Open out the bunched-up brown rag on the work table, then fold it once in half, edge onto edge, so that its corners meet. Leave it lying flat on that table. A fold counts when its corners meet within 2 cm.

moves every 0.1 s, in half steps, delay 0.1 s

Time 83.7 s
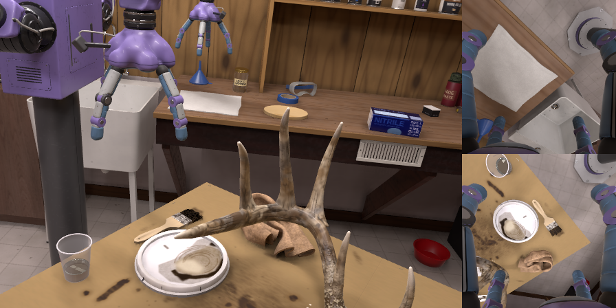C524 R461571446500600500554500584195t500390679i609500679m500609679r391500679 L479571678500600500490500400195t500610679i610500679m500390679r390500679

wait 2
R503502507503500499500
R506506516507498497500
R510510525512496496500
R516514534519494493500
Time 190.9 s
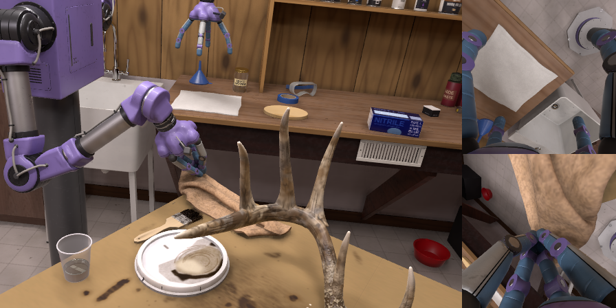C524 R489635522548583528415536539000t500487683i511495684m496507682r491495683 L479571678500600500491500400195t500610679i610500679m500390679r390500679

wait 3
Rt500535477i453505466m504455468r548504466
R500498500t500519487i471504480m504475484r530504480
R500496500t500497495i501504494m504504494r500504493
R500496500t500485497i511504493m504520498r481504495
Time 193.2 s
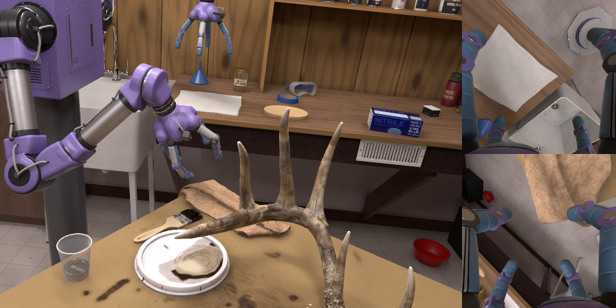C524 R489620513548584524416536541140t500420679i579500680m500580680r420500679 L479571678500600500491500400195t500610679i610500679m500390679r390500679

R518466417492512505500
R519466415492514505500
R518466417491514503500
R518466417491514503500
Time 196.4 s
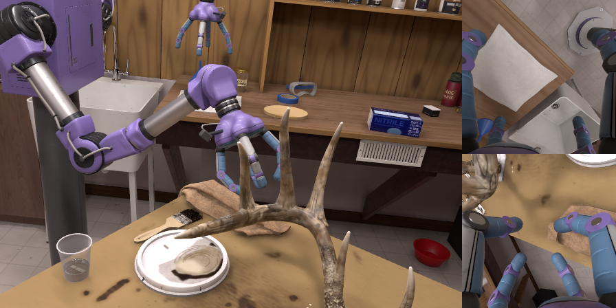C524 R531613463545574450511551585076t500451679i547500678m500547678r453500678 L480571678500600500490500400195t500610679i610500679m500390679r390500679

R534528491490532489500
R536528492490534489500
R536530492492534490500
R534534491492530490500
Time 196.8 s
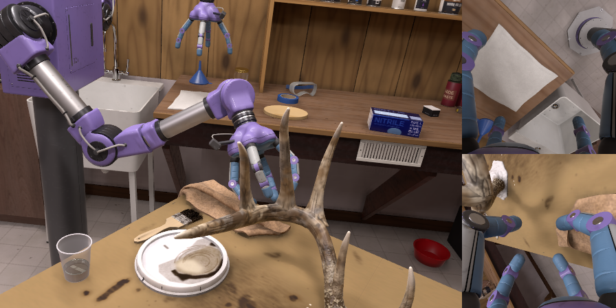C524 R538618461536568437535553577079t500450679i549500679m500549679r450500679 L479571678500600500491500400195t500610679i610500679m500390679r390500679

R530540491492526490500
R520542491494518494500
R511540490
R505538492
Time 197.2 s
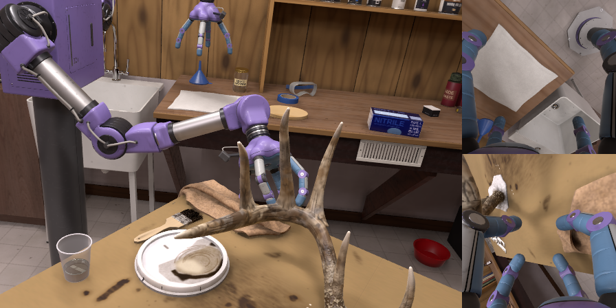C524 R543626459529565430547554569079t500450679i549500679m500549679r450500679 L479571678500600500491500400195t500610679i610500679m500390679r390500679

R503536492
R503532492
R503528492
R502516497
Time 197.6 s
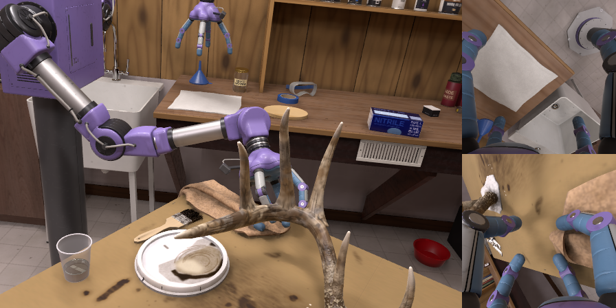C524 R544633457530565430547554570079t500450679i549500679m500549679r450500679 L479571678500600500491500400195t500610679i610500679m500390679r390500679

Rm500501500
hold
Rm501502500
Ri501501501m501503500
Ri502501501
hold
R501504491m502503500
R503504481i502502500m502503501
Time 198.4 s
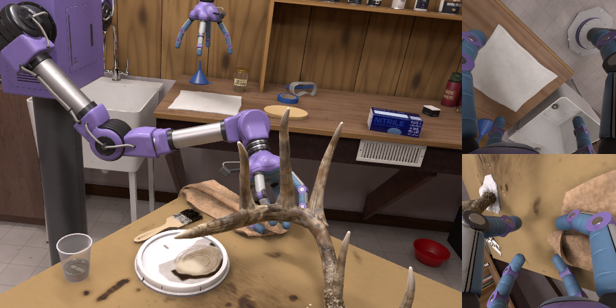C524 R544634457530565430547554570079t500450679i549499679m499549678r450500679 L479571678500600500491500400195t500610679i610500679m500390679r390500679

R506504473m502503501
R506506468
R506506468i503501501
R506506466
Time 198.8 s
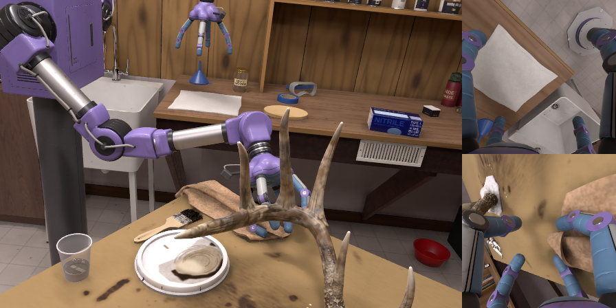C524 R545634452530565430547554570080t500450679i549500678m500550678r450500679 L479571678500600500491500400195t500610679i610500679m500390679r390500679

R507504467
R506504466498500499500i503501501m501503501
R505506467i503501501
R505506470
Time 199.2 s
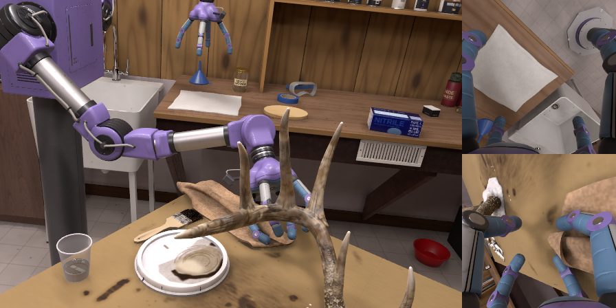C524 R546634445530564430547554569080t500450679i549500679m500550679r450500679 L479571678500600500491500400195t500610679i610500679m500390679r390500679

R504506476500500500500
R501506487i504500501
hold
hold
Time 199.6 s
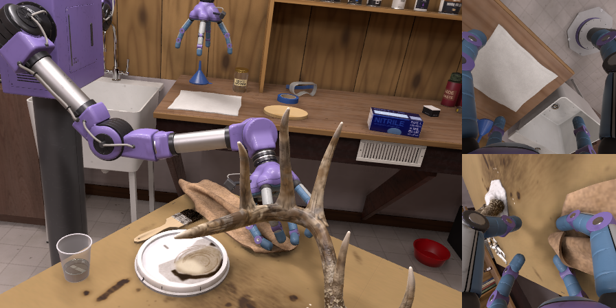C524 R547634441530565430548554570080t500450679i549500679m500550679r450500679 L479571678500600500491500400195t500610679i610500679m500390679r390500679

hold
R500502500t500505500i497500501m501496501r505500500
R501498503i496500500m500496500
R500498504t500505500i495500500m500495500r505500500
R500498504t500505500i494501500m500494500r505500500
R500500504t500505500i495500500r505500500
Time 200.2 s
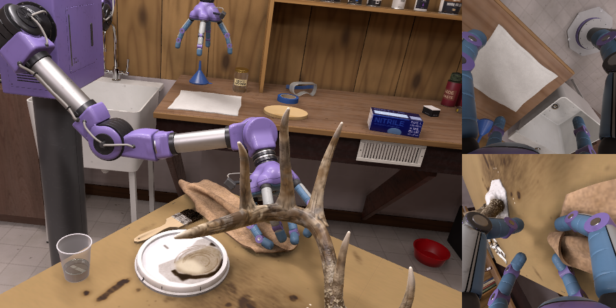C524 R547633442530564430547554570071t500455679i546500679m500546679r455500679 L479571678500600500491500400195t500610679i610500679m500390679r390500679

Rt500505500i495500500m500495500r505500500
R501502503t500505500i494500500m500494500r505500500
R500504504t500505500i494500500m500494500r505500500
R498504503t500505500i494500500m500494500r505500500
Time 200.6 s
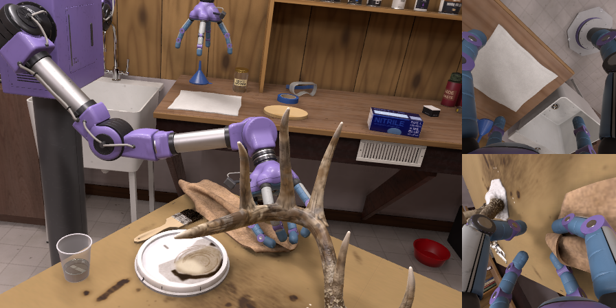C524 R547634443530564430547554569058t500462679i539500679m500539679r461500679 L479571678500600500491500400195t500610679i610500679m500390679r390500679

R499504502t500505500i494500500m500494500r505500500
R499504502t500505500i494500500m500494500r505500500
R498504503t500505500i494500500m500494500r506500500
R498502503t500505500i494500500m500494500r506500500
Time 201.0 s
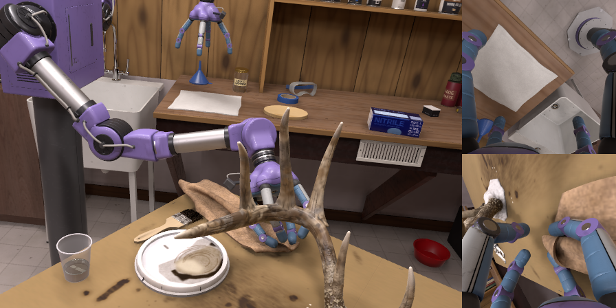C524 R546634443530564430547554569045t500468679i533500679m500533679r466500679 L480571678500600500491500400195t500610679i610500679m500390679r390500679

R499504502t500505500i494500500m500494500r506500500
R499504502t500505500i494500499m500494499r506500499
R498504503t500505500i494500499m500494499r506500499
Rt500505500i494500500m500494500r506500500
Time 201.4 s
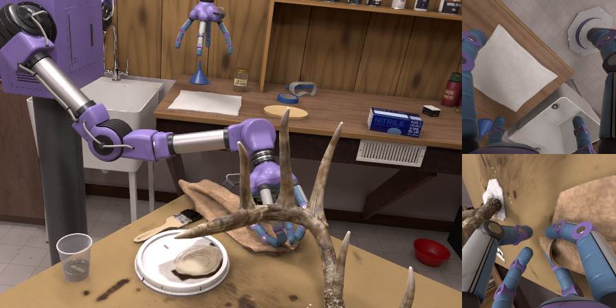C524 R546635444530564430547554569032t500474679i526500679m500526679r473500679 L479571678500600500491500400195t500610679i610500679m500390679r390500679

R499504502t500505500i495500500m500495500
R501504503t500505500i495500500m500495500r504500500
R500504504t500505500i494500500m500494500r505500500
R498502503t500505500i494500500m500494500r505500500
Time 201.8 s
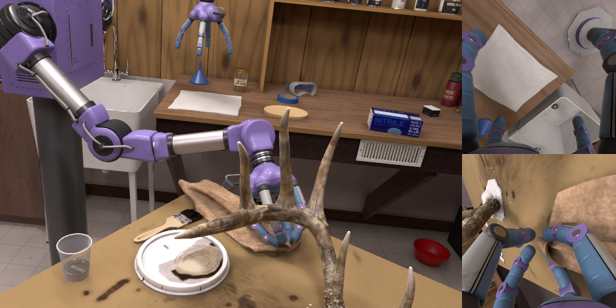C524 R546636444530564430547554569020t500480679i520500679m500520679r479500679 L479571678500600500491500400195t500610679i610500679m500390679r390500679

R499504502t500505500i494501500m500494500r505500500
R499504502t500505500i493501499m500493499r506500500
R501504503t500505500i493501499m501493499r506500500
R500504504t500505500i492501499m501492499r506500500
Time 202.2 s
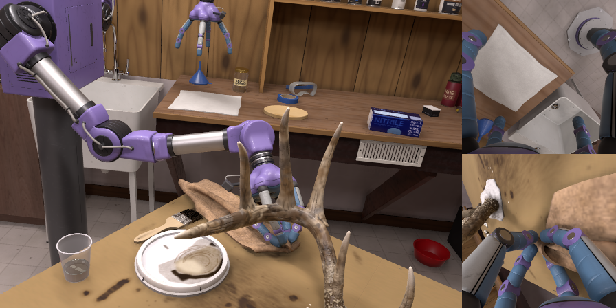C524 R546637445530564429547554569010t500486679i516499680m498516680r484500679 L480571678500600500491500400195t500610679i610500679m500390679r390500679

Rt500506499i492501498m502492498r507500499
R499502502t500506499i492502498m502496498r508500499
Rt500507499i496502498r509500500
Rt500507499i496502497r510500500
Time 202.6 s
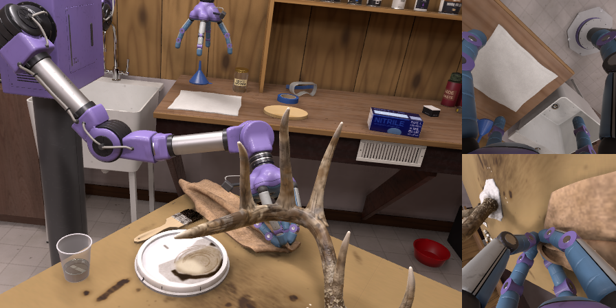C524 R545637445530564429548554569006t500490680i514498682m498515682r488500681 L479571678500600500491500400195t500610679i610500679m500390679r390500679

Rt500508500r510499499
Rt500511496i483501492m502484492r516499492
Rt500520486i468501481m502469481r533498480
R502492504t500529477i455502469m501456469r547498467
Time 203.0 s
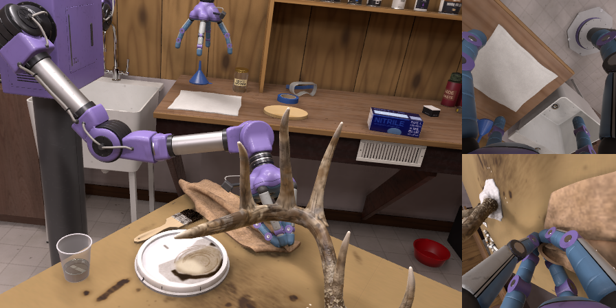C524 R545637445530564429548554569003t500492682i514498681m499515681r491503683 L479571678500600500491500400195t500610679i610500679m500390679r390500679

R506480509t500531476i453502466m501455466r549497464
R510468511
R510464514
R510466514i454502465
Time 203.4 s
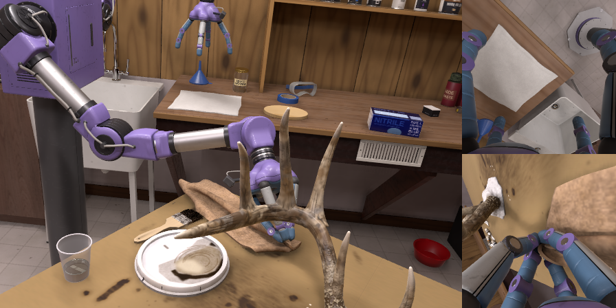C524 R547632447530564430548554569002t500492681i512498682m499514681r492502683 L479571678500600500491500400195t500610679i610500679m500390679r390500679

R510470511m501456466
R507478507
hold
hold
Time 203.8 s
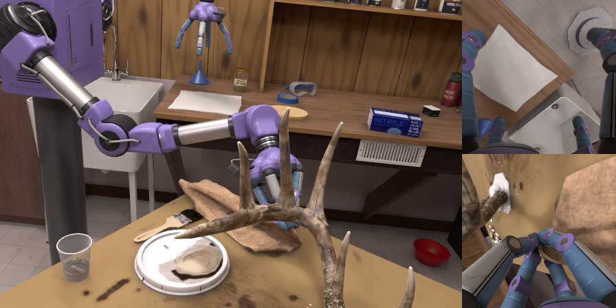C524 R548627449530564430547554569002t500492681i512498682m499514681r492502683 L479571678500600500491500400195t500610679i610500679m500390679r390500679

hold
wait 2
R502480504502496501500
R506458509504490500500
R512440515506486502500
